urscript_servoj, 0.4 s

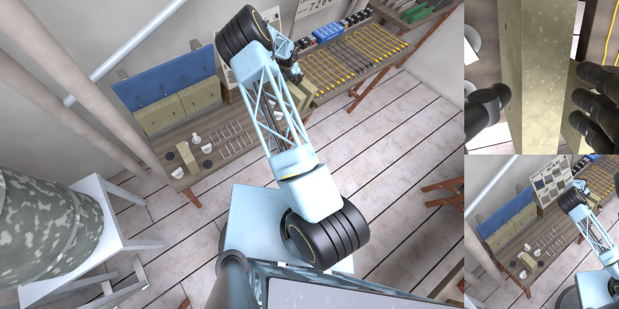R joints -35 68 -46 87 47 31 23, 876 3 167, 25 -27 -93, 64 -67 37, 64, tips 0 -44 176, 30 43 178, 0 42 178, -30 43 178. Torso joints 636. Base. Camera 0 212 1015, 41 6 -91, 14 -99 0
servoj([-0.6104, 1.1781, -0.8092, 1.5179, 0.8231, 0.5444, 0.4038])
rq_move(149)
set_thumb([0.000, -0.044, 0.176])
set_index([0.030, 0.043, 0.178])
set_middle([0.000, 0.042, 0.178])
set_ring([-0.030, 0.043, 0.178])
set_torso([0.636])
set_base([0.000, 0.000, 0.0000])

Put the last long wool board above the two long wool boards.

servoj([-0.5958, 1.2060, -0.7804, 1.5106, 0.8356, 0.5099, 0.4014])
rq_move(155)
set_thumb([0.000, -0.043, 0.176])
set_index([0.030, 0.041, 0.178])
set_middle([0.000, 0.040, 0.178])
set_ring([-0.030, 0.041, 0.178])
